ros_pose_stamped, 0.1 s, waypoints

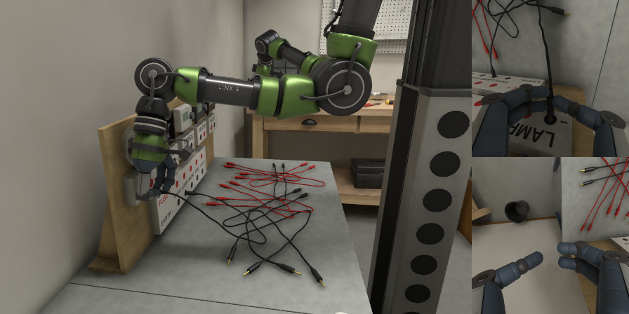R 383 -460 1055, 20 0 -98, 0 100 0, 19, tips 0 -19 129, 12 18 131, -12 18 131. L 500 308 961, 4 -26 -96, 9 96 -26, 4, tips 0 11 127, 12 -10 130, -12 -10 131. Base. Camera 225 874 1252, 18 -93 -33, -98 -18 -2
right_pose: {position: {x: 0.3827, y: -0.4597, z: 1.0545}, orientation: {x: 0.001, y: 0.995, z: -0.001, w: 0.101}}
right_gripper: {position: 0.0192}
right_thumb: {thumb_x: 0.0000, thumb_y: -0.0186, thumb_z: 0.1292}
right_index: {index_x: 0.0115, index_y: 0.0177, index_z: 0.1308}
right_middle: {middle_x: -0.0115, middle_y: 0.0177, middle_z: 0.1308}
left_pose: {position: {x: 0.5005, y: 0.3078, z: 0.9609}, orientation: {x: 0.042, y: 0.990, z: -0.132, w: 0.027}}
left_gripper: {position: 0.0039}
left_thumb: {thumb_x: 0.0000, thumb_y: 0.0113, thumb_z: 0.1268}
left_index: {index_x: 0.0115, index_y: -0.0095, index_z: 0.1296}
left_middle: {middle_x: -0.0115, middle_y: -0.0099, middle_z: 0.1306}
base: {forward: 0.0000, left: 0.0000, turn_left: 0.000}

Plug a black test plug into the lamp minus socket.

right_pose: {position: {x: 0.3828, y: -0.4604, z: 1.0542}, orientation: {x: 0.004, y: 0.994, z: 0.003, w: 0.106}}
right_gripper: {position: 0.0196}
right_thumb: {thumb_x: 0.0000, thumb_y: -0.0188, thumb_z: 0.1293}
right_index: {index_x: 0.0115, index_y: 0.0180, index_z: 0.1310}
right_middle: {middle_x: -0.0115, middle_y: 0.0180, middle_z: 0.1310}
left_pose: {position: {x: 0.5039, y: 0.3077, z: 0.9618}, orientation: {x: 0.037, y: 0.990, z: -0.132, w: 0.028}}
left_gripper: {position: 0.0000}
left_thumb: {thumb_x: 0.0000, thumb_y: -0.0022, thumb_z: 0.1178}
left_index: {index_x: 0.0115, index_y: 0.0019, index_z: 0.1231}
left_middle: {middle_x: -0.0115, middle_y: 0.0036, middle_z: 0.1226}
base: {forward: -0.0004, left: 0.0000, turn_left: 0.000}
